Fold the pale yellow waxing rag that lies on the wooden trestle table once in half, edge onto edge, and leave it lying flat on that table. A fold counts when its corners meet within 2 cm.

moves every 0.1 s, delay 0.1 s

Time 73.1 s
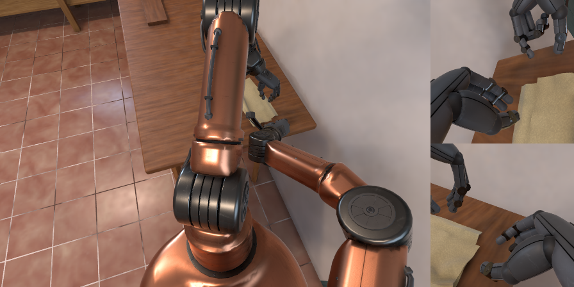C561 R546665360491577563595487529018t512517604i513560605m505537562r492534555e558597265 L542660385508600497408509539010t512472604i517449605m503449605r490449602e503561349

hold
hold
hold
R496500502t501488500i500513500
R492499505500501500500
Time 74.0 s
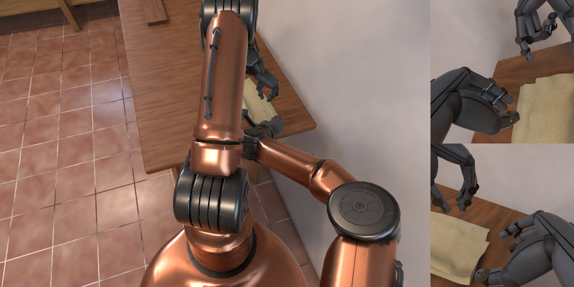C561 R541664362492577563595488527036t513506604i513573605m505537562r492534555e554597268 L542659385508600497408509539010t512472604i517449605m503449605r490449602e502561348

R488497507500501499500
R493499505
R499504504501501500500
R504509503
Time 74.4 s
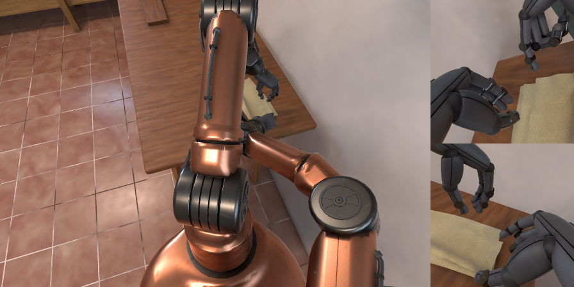C561 R536663366494577563596487526037t512505604i513573605m505537562r492534555e548598270 L542659385508600497408509539010t512472604i517449605m503449605r490449602e502561348

R508509503500500500500
R509508503
R507505502
R504504501
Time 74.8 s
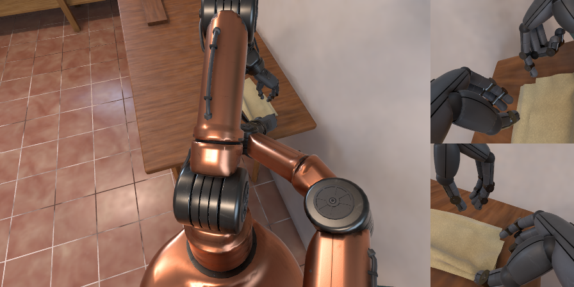C561 R538667367494577563596487525037t512505604i513573605m505537562r492534555e547601270 L542659385508600497408509539010t512472604i517449605m503449605r490449602e502561348

R503506500
R501509500
R500506500
hold
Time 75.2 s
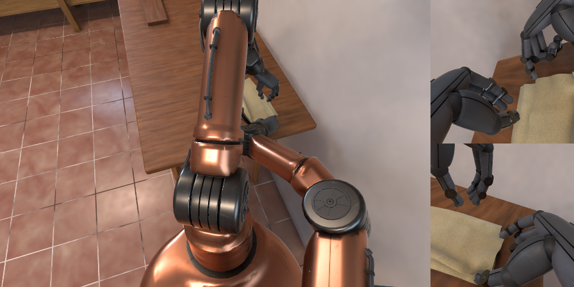C561 R540670368494577563596487525037t513505604i513573605m505537562r492534555e547603270 L542659385508600497408509539010t512472604i517449605m503449605r490449602e502561348

hold
R500503500499500504500
R501504500498501507500
R501504500498501507500
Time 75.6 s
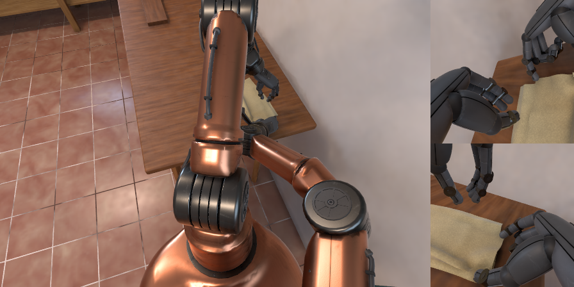C561 R540670368490577563596491525036t514506604i513573605m505537562r492534555e548603270 L542659385508600497408509539010t512472604i517449605m503449605r490449602e502561349

R500504500498500506500t498500501
Rt497500501
hold
hold
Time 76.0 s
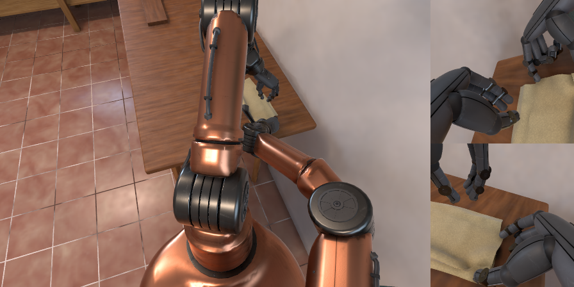C561 R540671368485578561597498525036t514506605i513573605m505537562r492534555e550603270 L542659385508600497408509539010t512472604i517449605m503449605r490449602e502561349

Rt498502500i500496500
Rt498506500i500493500m500500499r500500499
R501503501t499501500i500497501
R503503502500499500500t499493500i500508501m500500501r500501500
R504503502t498487499i499516499m500500501r500500501
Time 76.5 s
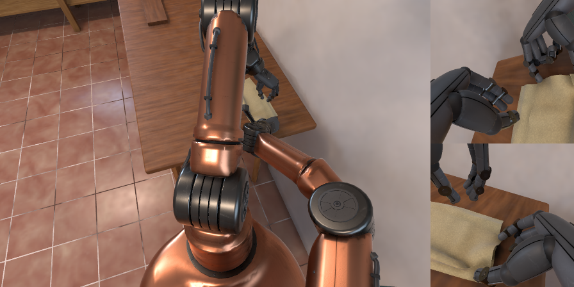C561 R540671368485577561597499525033t514507605i513568606m505537561r492534555e550603270 L542659385508600497408509539010t512472604i517449605m503449605r490449602e502561349

R504503501499499500500t498486499i499517498e504505497
R503503501t498488498i499513497e503506498
R502502501500499500500t497491498i499509498e501502499
R502502501
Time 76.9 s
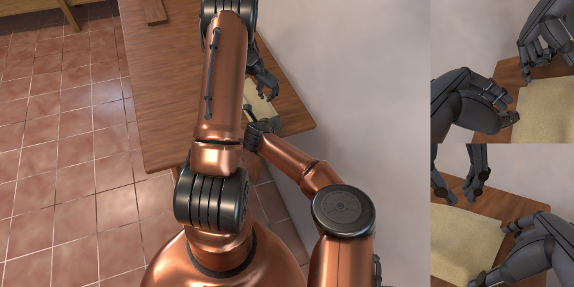C561 R542671369484578561596499527055t515493605i513586605m505537562r492534556e551605269 L542659385508600497408509539010t512472604i517449605m503449605r490449602e502561348

R502501501500499500500
R501501500t497498499i500499500
Rt496500500i500496502
Rt495501500
Rt495502500i500496501
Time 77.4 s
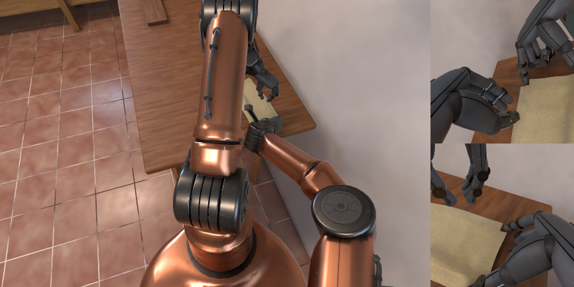C561 R543672369483578561596499528061t514489603i512588604m505537562r492534556e551605269 L542659385508600497408509539010t512472604i517449605m503449605r490449602e502561348

R500501500t495503500i500497501
Rt496504501i500497501
Rt496505501
Rt498511502i500493501 L499499500t500507500i500493500m500493500r500493500
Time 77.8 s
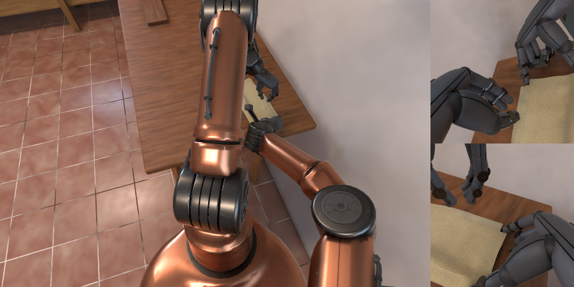C561 R543671369483577561596499528059t513490603i513586605m505537562r492534556e551605269 L542659385508600497408509539010t512472604i517449605m503449605r490449602e502561349

R500498500t500516501i500487500 L493497504500497501500t500510500i500490500m500490500r500491500
R500493500 L484494509500493501500
R500487500t500511500i500490500 L474490514500489501500
R500483498t500511500i500489500 L466486517500486502500r500498500
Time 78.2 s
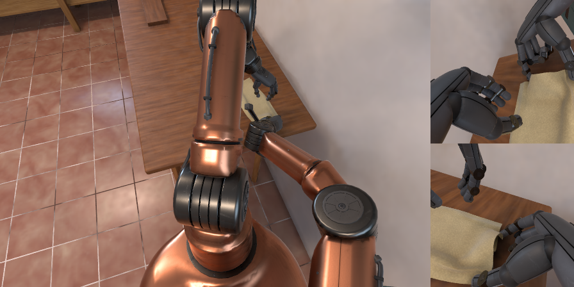C561 R542670369483578561596499528040t513503605i513574605m505537562r492534556e551604268 L538658387508600497407508535026t512480604i517441605m503441605r490441602e500560348

R500485491500499500500t500513500i500488500 L464485518500485502500
R500488484t501514499i501488499m500500499r500500499 L464486519500485502500
R500488476t502528493i503475493m500500497r500500497 L464486520500485502500
R500486472t500502500i500499500m500500501r500501500 L463486519500485502500
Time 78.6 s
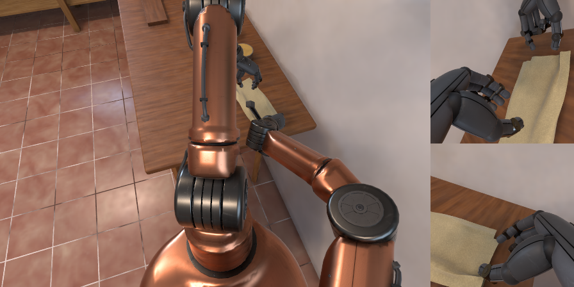C561 R543664365483578561596499528020t513516605i513561605m505537562r492534556e556598267 L523652395505600499401505513030t512482604i517439605m503439605r489439602e495556346

R500487476t500507498i500490498m500500499r500500499 L463485519501485502500e485496497
R499491483t499488503i498512503m500500502r500500502 L463485519501485502500
R499496492 L466486519500485502500
Rr500500501 L470488517500487501500
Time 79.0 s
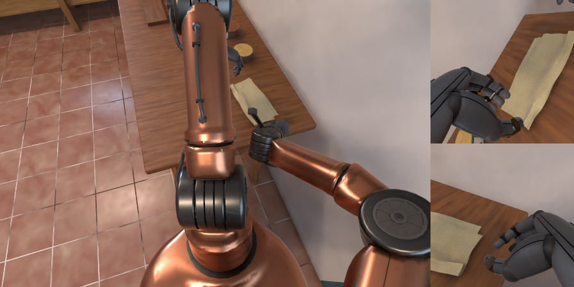C561 R543659355483578561596499529005t513526603i513551604m505536561r492534554e563591262 L507646404502600500400502490030t512482604i517439605m503439605r489439602e489554345

R500500500 L477491512501490501500
Rt500499500 L484494507500494501500
L493496504500497500500
L498499501
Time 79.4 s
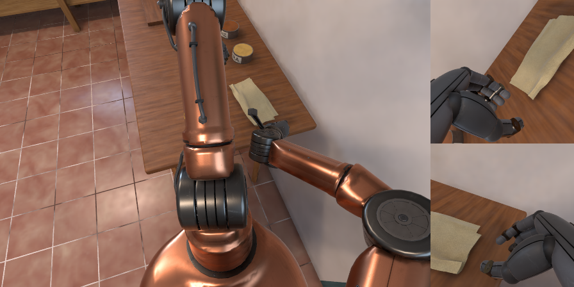C561 R542659355483578561596499529017t513518605i513560605m505536562r492534555e564591262 L497642409501600500403501475030t512482604i517439605m503439605r489439602e486554345

hold
hold
R499501499501499501500t500502500i500499500 L509503495500504500500t500495500i500505500m500506500r500506500
R497503500501498502500t500507499i500494499m500500499r500500499 L520507489500508499500t500497500i500501500m500501500r500505500
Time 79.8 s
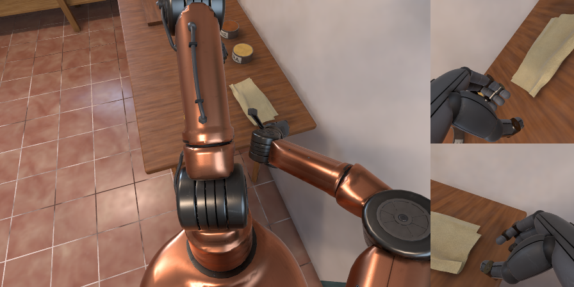C561 R542659355483578561596499529017t513519605i513560605m505536562r492534555e564591262 L496642410501600500403501475030t512482604i517439605m503439605r489439602e486555345

R495505500501498503500t500501500i500499500m499500500r499500500 L533512482500513499500t501485497i500508499m500504499r500505500
R494506500502498504500t500507499i501493499m500500499r500500499 L542515478500517498500t500497500i500504500m500505500r500506500
R494507500503498504500t500498500i500501500m500500501r500500501 L544516476500519498500t500498501m500505500
R493507500503497504500 L544517475500519498500t500502502i500503501
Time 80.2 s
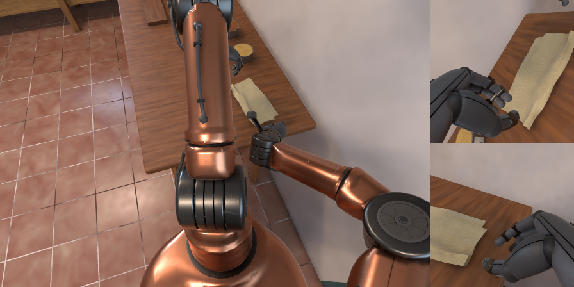C561 R540661355477575562595503532010t513523604i513556605m505536562r491534555e565593261 L512648401503600500400503496015t513473603i517446605m503445605r489446603e490554345

R493507500503497504500 L545517475499518498500t500499501i500503500m500503500e512506504
R493507500503497505500 L545516475499518498500t501493498i500504499m500503499
R494506500502497504500 L542515477500517498500t502479492i500511496m500507498
R494505500502498504500 L539514479500516498500t500494498i500503499m500501499
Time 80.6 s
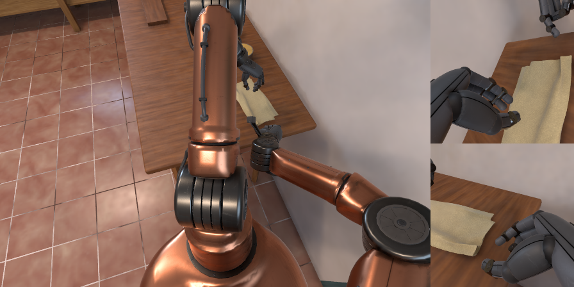C561 R537664355469570564593508536014t513521604i513558605m505536563r492534556e566596260 L531655390506600498403506524009t513471604i517449605m503449605r489449602e496557346

R496504500502499503500e504509498 L528510485500512498500t501490496i500506498m500502499
R497503500 L518507490500508499500t499511504i500495502m500497502
R499501500500499501500 L509503495500504499500t500504502i500498501m500500501
L503500498
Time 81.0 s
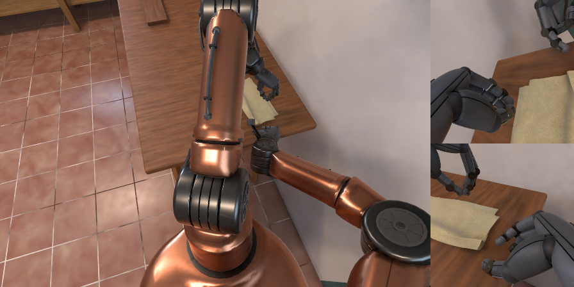C561 R535666355466568565592510538014t513520604i513558605m505536563r492534556e567599260 L542659384508600497408508539002t513466602i517452604m503450605r489449602e502560348

Lt500504501i500498500m500499500
hold
R499500500
R498502501 Li500500501
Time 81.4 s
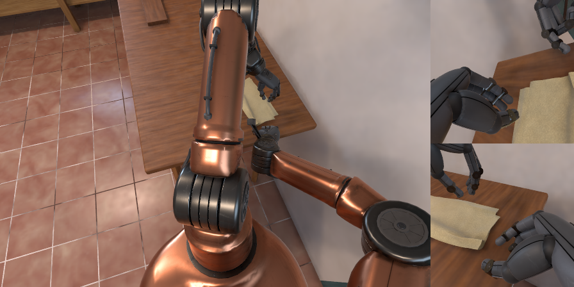C561 R535666356465568564592511538014t513520604i513558605m505536563r492534556e567599260 L542659384508600497408509539009t513471604i517449605m503449605r489449602e502560348

R497504503
R495506505
R494507506
R495506505
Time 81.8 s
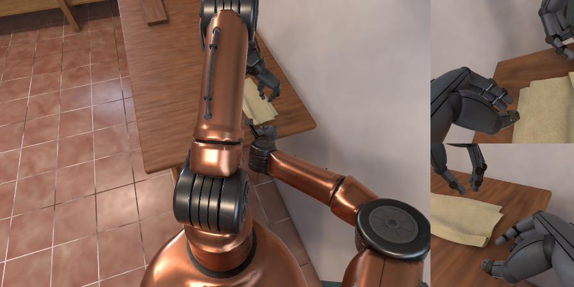C561 R533668357465568564592511539014t513520604i513558605m505536563r492534556e565601261 L542659384508600497408509539010t513471604i517450606m503449605r489449602e502560348

R497504504
R498502504
R498501504
R498500504
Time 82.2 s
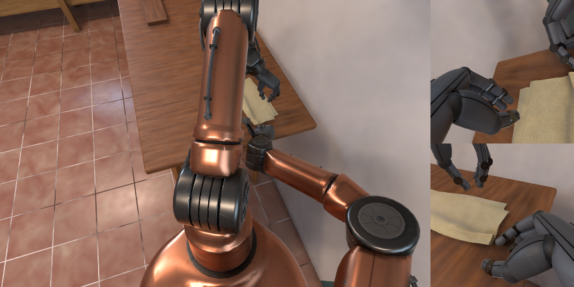C561 R532669359465568564592511538014t513520604i513558605m505536563r492534556e563602263 L542659384508600497408509539010t513471604i517450606m503449605r489449602e502560348

R499499505
R499500504
R499500504
R499500504
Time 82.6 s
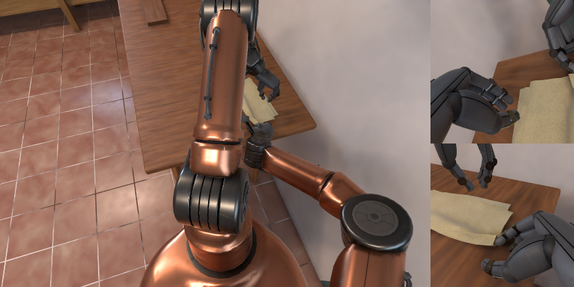C561 R531670361465568564592511539014t513520604i513558605m505536563r492534556e561603264 L542659384508600497408509539010t513471604i517450606m503449605r489449602e502560348

R499500503
R500500502
hold
hold
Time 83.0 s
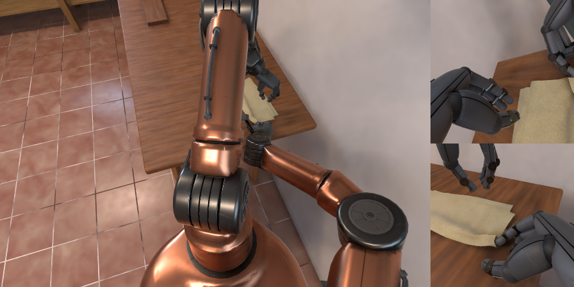C561 R531670363465568564592511538014t513520604i513558605m505536563r492534556e560603264 L542659384508600497408509539010t513471604i517450606m503449605r489449602e502560348

hold
L502501497
R501500501 L504504494499500499500
R501500502 L507506491
R501500502 L508509488499500498500
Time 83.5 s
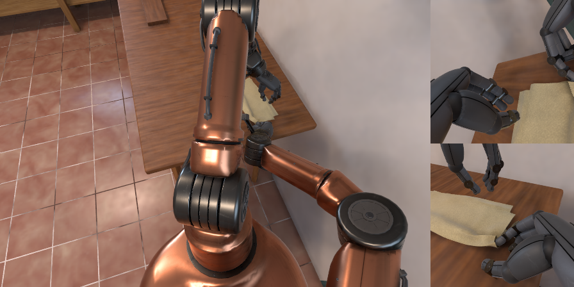C561 R532670363465568565592511538014t513520604i513558605m505536563r492534556e560603264 L544660382509600496408510539010t513471604i517450606m503449605r489449602e502560348

R501501501 L510509487
L510509487499500498500
R500501500 L510509487499500498500
R500502500 L509509487499500498500
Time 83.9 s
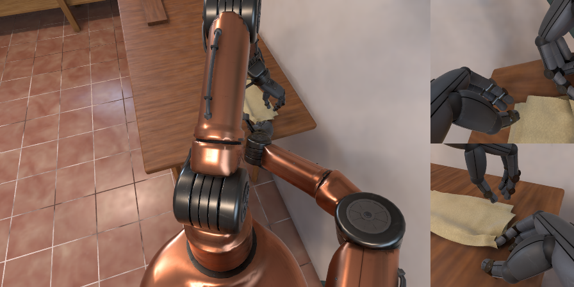C561 R532670364465568564592511539014t513520604i513558605m505536563r492534556e559604265 L548664377512599495409513539010t513471604i517450606m503449605r489449602e503562349

L508509488499500498500
L508508489499500498500
R500501500i499501501 L506506492
R500501500500500500500 L504503495500500499500
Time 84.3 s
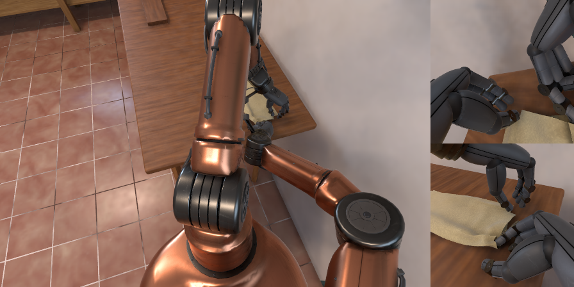C561 R532670364465568565592510538014t513520604i513557605m505536563r492534556e559604265 L552668372514599493409516539010t513471604i517450606m503449605r489449602e504563350

L502501497
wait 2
Ri499503500
hold
L499502501
R500502500i499503501 L498505501
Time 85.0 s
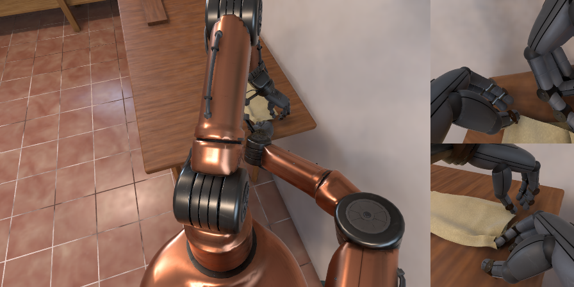C561 R532670364465568565592510538014t513521604i513557605m505536563r492534556e559604265 L552668371515599493409516539010t513471604i517450606m503449605r489449602e504564350

Ri499503501 L498505500
L499505500
Ri499504501 L500504500
L500503500
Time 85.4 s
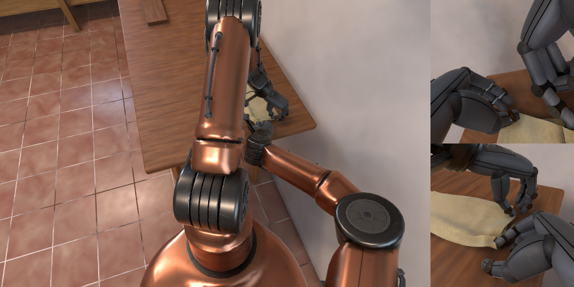C561 R532670364465568565592510539013t513521604i513557605m505536563r492534556e559604265 L552670371515599493409516539009t513471604i517450606m503449605r489449602e504565351

Ri499505500 L500504500
R500503500 Lt500502501
Ri498505500 L501504500
L503504501t499503501
L504504502t499503501
L505505502t498503501
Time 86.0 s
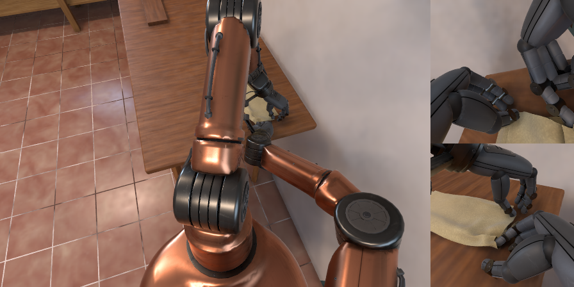C561 R532670364465568565592510539014t513521604i513558605m505536563r492534556e560604265 L552671372515599494409516539009t514471604i517450606m503449605r489449602e505566351

L506505502
L506505503t497504501
L506505503t496504501
L505505502e499505503
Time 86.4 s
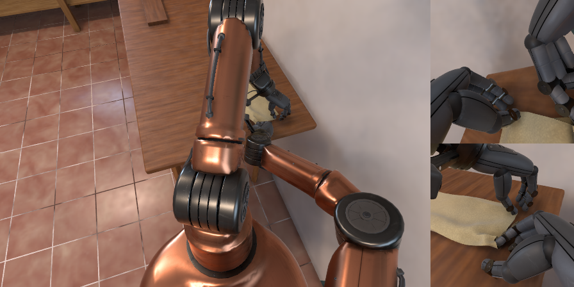C561 R532670364465568565592510539014t513521604i513558605m505536563r492534556e560604265 L554671373515599494409516539009t515471604i517450606m503449605r489449602e506566351

L505505502t495504501
L506505503t495504501
Ri499504501 L506505503
L505505503t495504501
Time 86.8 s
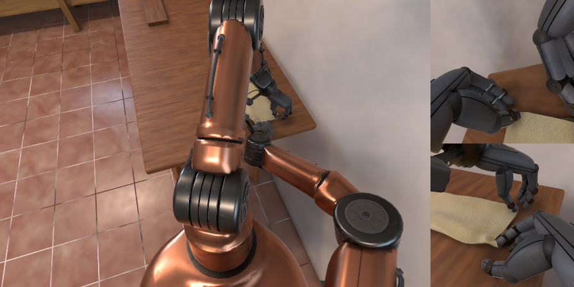C561 R532671364465568565592510539014t513521604i512558605m505536563r492534556e560604265 L556671373515599494409516539009t514471604i517450606m503449605r489449602e506567352

L504505502t494504501
L503505502
hold
hold
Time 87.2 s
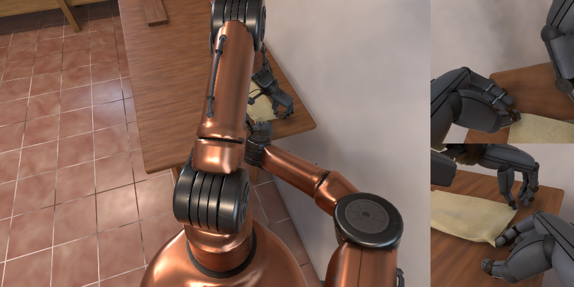C561 R532671364465568565592510539014t513521604i513558605m505536563r492534556e560604265 L557671374515599493409516539010t513472605i517450606m503449605r489449602e507568352

Lt494504500
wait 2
R501501500
R501500500 Lt495505501
R501499500
R502498499 Lt496505501
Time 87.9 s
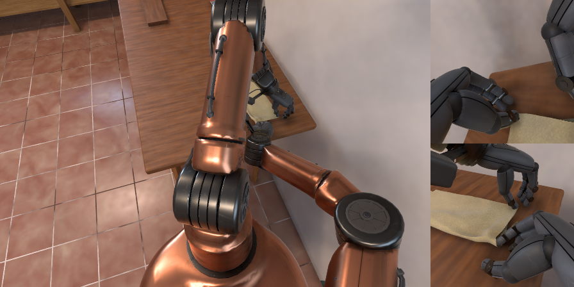C561 R532671364465568565592510539015t513521604i512559606m505536563r492534556e560604265 L557671374515599493409516539009t512471604i517450606m503449605r489449602e507568352

R502498497
R502499496i500498499
R502500495i501497499 L502505502t496506500
R503499494
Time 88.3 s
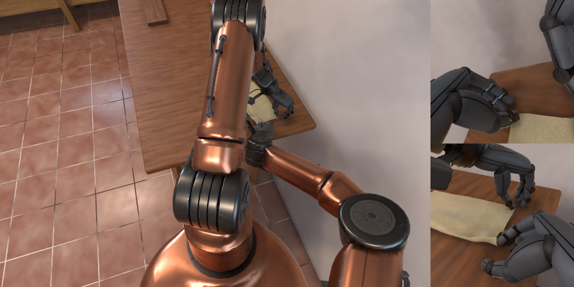C561 R533670362465568565592510538016t513520604i512561606m505536563r492534556e561603264 L557671374515599493409516539010t512471605i517450606m503449605r489449602e507568352

R503496493e508498495 L502505502t496506501
R502494495i500499500e507499496 L502504502
R500492497 L502504503
R499490499 L502505502
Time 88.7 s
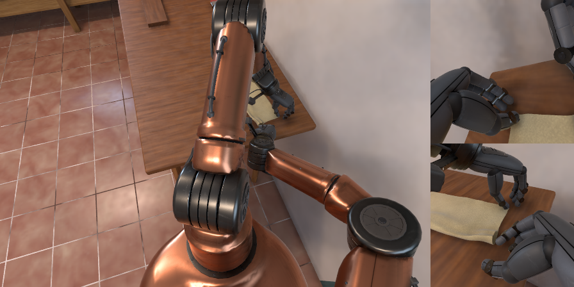C561 R534668360465568565592510538015t513520604i513559605m505536563r492534556e564602262 L558671375515599494409516539011t512473604i517450606m503449605r489449602e507568352

R499489503
R498493505 L501505501
Lt496504501
R500499502 L501505501
